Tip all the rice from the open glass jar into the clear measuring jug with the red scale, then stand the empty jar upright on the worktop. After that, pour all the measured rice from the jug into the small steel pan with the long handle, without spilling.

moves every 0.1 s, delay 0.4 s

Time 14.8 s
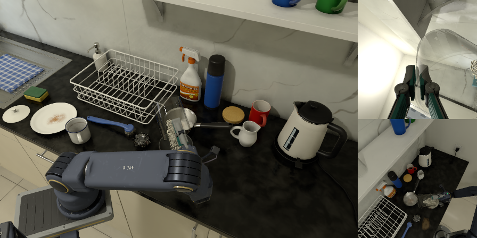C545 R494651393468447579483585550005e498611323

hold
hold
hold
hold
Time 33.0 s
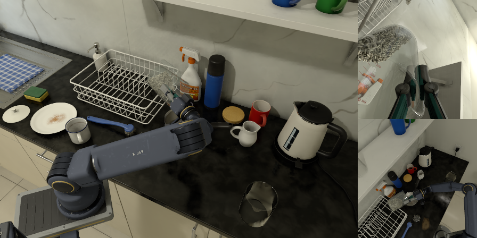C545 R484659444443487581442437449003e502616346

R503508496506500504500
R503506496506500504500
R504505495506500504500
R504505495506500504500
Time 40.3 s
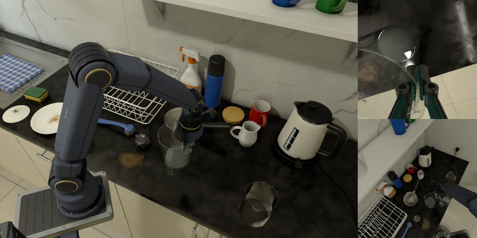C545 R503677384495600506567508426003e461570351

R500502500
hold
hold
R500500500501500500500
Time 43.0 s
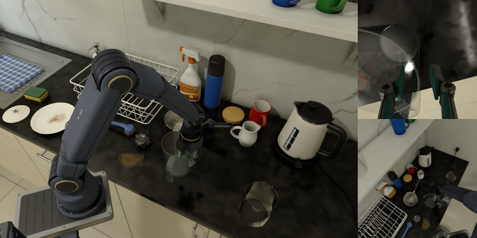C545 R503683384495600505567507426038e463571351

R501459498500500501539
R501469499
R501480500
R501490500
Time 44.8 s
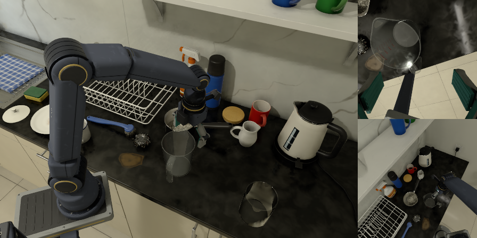C545 R504653383495600506567508426096e448565348

done
